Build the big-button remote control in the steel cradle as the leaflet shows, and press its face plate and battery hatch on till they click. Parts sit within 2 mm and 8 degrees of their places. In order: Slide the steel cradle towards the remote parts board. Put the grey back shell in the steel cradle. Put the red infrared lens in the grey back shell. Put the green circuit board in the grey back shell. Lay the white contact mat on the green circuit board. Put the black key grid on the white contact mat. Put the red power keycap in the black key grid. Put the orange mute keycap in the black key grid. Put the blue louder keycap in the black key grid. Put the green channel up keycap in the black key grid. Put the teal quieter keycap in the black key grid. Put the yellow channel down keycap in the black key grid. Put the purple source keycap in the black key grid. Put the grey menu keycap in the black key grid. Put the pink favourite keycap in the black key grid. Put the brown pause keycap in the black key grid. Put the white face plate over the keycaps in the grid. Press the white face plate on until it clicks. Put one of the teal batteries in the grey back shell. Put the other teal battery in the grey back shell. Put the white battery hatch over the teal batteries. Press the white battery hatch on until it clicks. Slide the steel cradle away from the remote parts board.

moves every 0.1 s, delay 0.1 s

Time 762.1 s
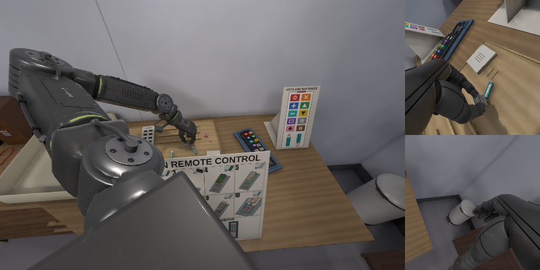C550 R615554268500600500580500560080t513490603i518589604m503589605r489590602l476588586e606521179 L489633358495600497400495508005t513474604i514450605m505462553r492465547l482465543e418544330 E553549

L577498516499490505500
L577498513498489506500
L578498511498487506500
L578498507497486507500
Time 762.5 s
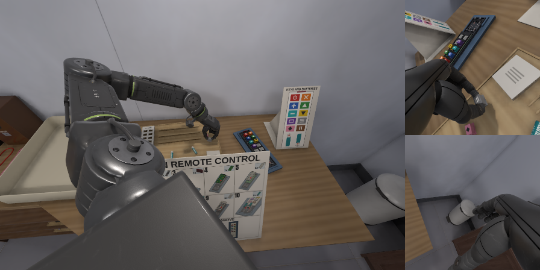C550 R615554268500600500580500560080t513490603i518589604m503589605r489590602l476588586e606521179 L512633363490599494401490500005t513474604i514450605m505462553r492465547l482465543e432554342 E553549

L578498503496485508500e568528523
L578498499495483508500t503488497r499499500e573523519
L578498496494482509500e577519514
L576498493494481509500e579515509
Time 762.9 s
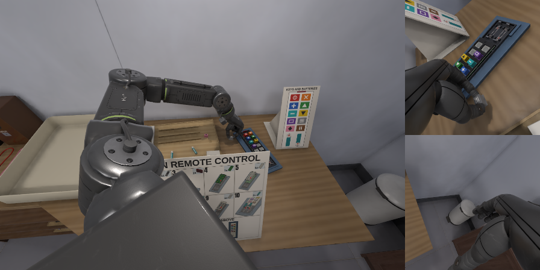C550 R615554268500600500580500560080t513490603i518589604m503589605r489590602l476588586e605521178 L536633364483598486403482486005t513474604i514450605m505462553r492465547l482465543e451564349 E553549

L571499491493481509500
L557502491495484507500
L541505492496488505500
L523505495498493503500
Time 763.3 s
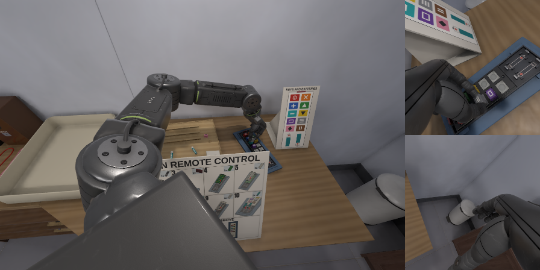C550 R615554268500600500580500560080t513490603i518589604m503589605r489590602l476588586e605521178 L559633361478594474410470468005t515474604i514450605m505462553r491464547l482465543e477569351 E553549

L511503498
hold
hold
hold
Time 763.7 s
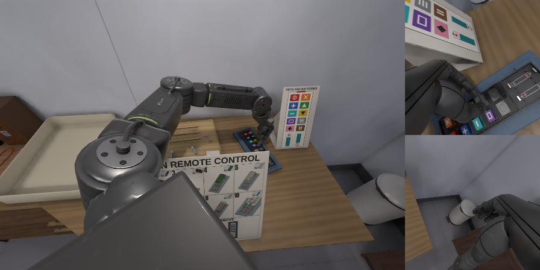C550 R615554268500600500580500560080t513490603i518589604m503589605r489590602l476588586e605521178 L563634360477593471412467465005t515474604i514450605m505462553r491464547l482465543e481570350 E553549

Lt500488496
hold
L499500499501500500500
L500501500502500501500
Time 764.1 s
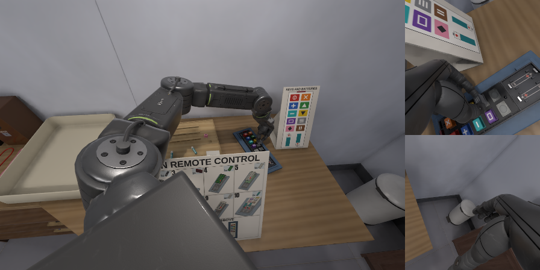C550 R615554268500600500580500560080t513490603i518589604m503589605r489590602l476588586e605521178 L564634360477593471412468465005t514474604i514450605m505462553r491464547l482465543e481570350 E553549

L500504500502501501500
L501507500502501501500
L500509500
L500509500
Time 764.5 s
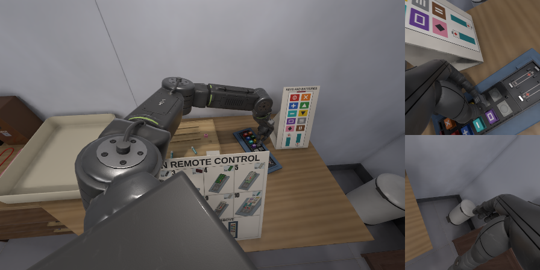C550 R615554268500600500580500560080t513490603i518589604m503589605r489590602l476588586e605521178 L564636360476593473412467465005t514474604i514450605m505462553r491464547l482465543e482570350 E553549

L500506501
L500503501t501491497i501508497
L500502501t500497499i500503499
Lt500502500i500498500
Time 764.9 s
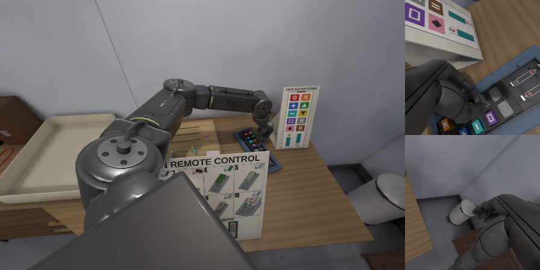C550 R615554268500600500580500560080t513490603i518589604m503589605r489590602l476588586e605521178 L564638361476593474412467465001t514471603i514452604m505462553r491464547l482465543e482571350 E553549

Lt500505501i500495501
Lt500505501i500495501
Lt500505500i500494500m500500501r500501501l500501501
Lt499504500i499494500m500501505r500501504l501501504
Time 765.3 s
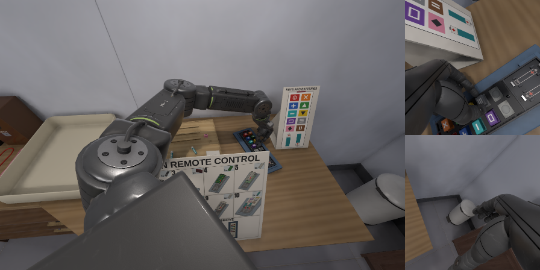C550 R615554268500600500580500560080t513490603i518589604m503589605r489590602l476588586e605521178 L564638361476593474412467465009t514476604i514447605m505462553r491464547l481465543e483571350 E553549

Lm500501506r500502505
Lm500501506r500501503
L500498499i499499500m500500504r500500502
L499490499t499501500m500500502r500500502l500500501
